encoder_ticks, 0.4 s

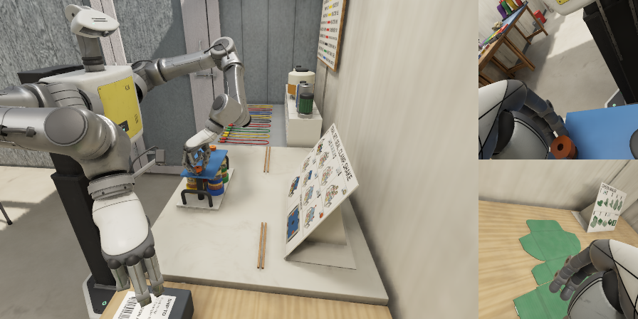R joints 116 112 -121 106 -112 70 -105, 487 -601 219, 0 0 -100, 57 -82 0, 40, tips 14 23 134, 26 79 135, 7 78 135, -11 44 71. L joints 104 28 -109 94 -27 53 79, 420 -98 146, 0 -1 -100, 86 50 -1, 20, tips 16 -32 133, 25 -69 135, 7 -68 135, -11 -47 61. Torso joints 702. Base. Camera 686 -865 583, -13 88 -46, 99 14 -2
3373,3319,671,3257,772,2839,851,40,14,23,134,26,79,135,7,78,135,-11,44,71,3231,2369,806,3117,1742,2654,2951,20,16,-32,133,25,-69,135,7,-68,135,-11,-47,61,702,0,0,2048

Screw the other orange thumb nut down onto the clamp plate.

3373,3319,672,3259,771,2841,852,40,14,23,134,26,79,135,7,78,135,-11,44,71,3235,2254,834,2977,1669,2937,2657,4,19,-71,115,22,-45,126,5,-51,127,-12,-47,60,702,0,0,2048
